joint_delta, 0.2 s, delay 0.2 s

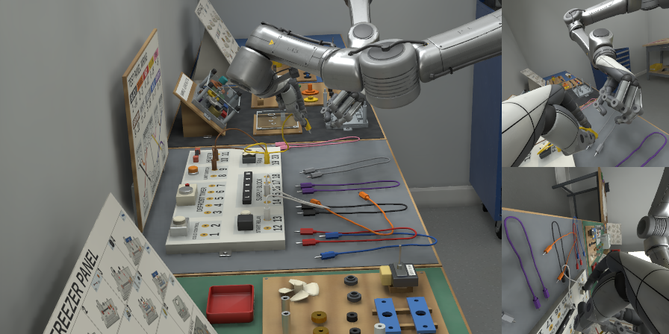R joints 81 57 -112 123 -18 -21 42, 542 -31 154, 68 19 -71, -27 96 0, 13, tips 16 30 122, 18 71 124, 6 47 80, -11 44 71. L joints 69 32 -57 74 125 -76 -47, 602 -12 175, -41 -17 -90, 15 96 -25, 0, tips 17 -39 134, 17 -60 136, 7 -49 68, -11 -46 60. Torso joints 803. Base. Camera 665 1831 734, 3 -94 -34, -100 -2 -5

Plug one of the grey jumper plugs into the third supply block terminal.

R601475407419638691525499t500499500i500500500m500500500r500500500 L540514472446411605554500t505464482i508537479m500500500r500501501 T499 B500500500
